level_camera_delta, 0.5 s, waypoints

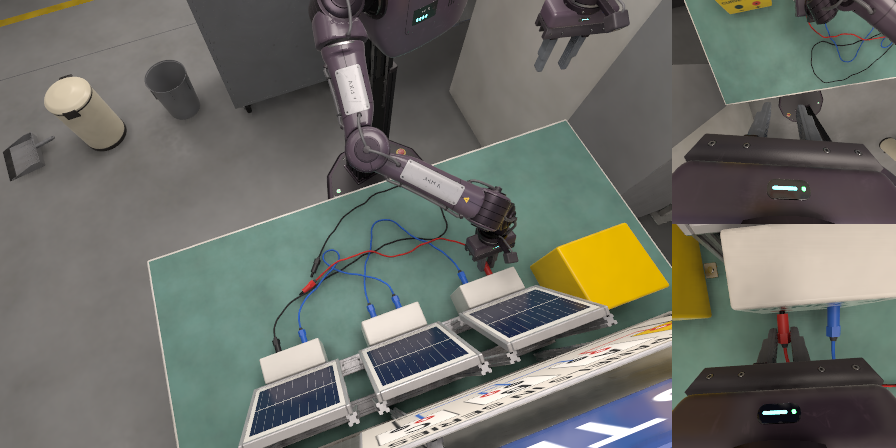R 342 1035 299, 11 94 -32, -94 0 -34, 18. L 386 610 581, 0 100 -10, -100 -1 -9, 36. Base. Camera 1092, -5 92 38, 100 6 0

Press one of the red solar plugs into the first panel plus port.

R502502495499500500482 L500501499500500500500 B500500500
